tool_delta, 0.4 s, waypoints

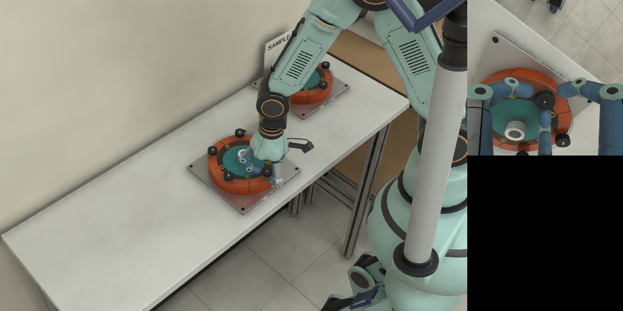R 92 1038 936, 0 100 0, -66 0 -75, 35, tips 0 -25 133, 22 13 133, -22 12 133. Base. Camera 1932, 0 72 69, 100 -1 0

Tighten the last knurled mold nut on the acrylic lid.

R499500500500500400499t500500500i500500500m500500499 B500500500
